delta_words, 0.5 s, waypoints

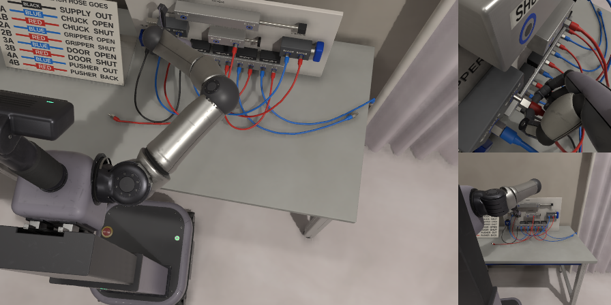R -182 1304 762, -33 78 53, 88 46 -13, 2, tips 14 28 90, 16 47 91, 6 37 53, -8 35 47. Base. Camera 2281, -2 95 30, 100 2 0

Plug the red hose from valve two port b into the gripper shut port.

R away 2 close 2t502515493i503486492m500500500r500500500 B500500500
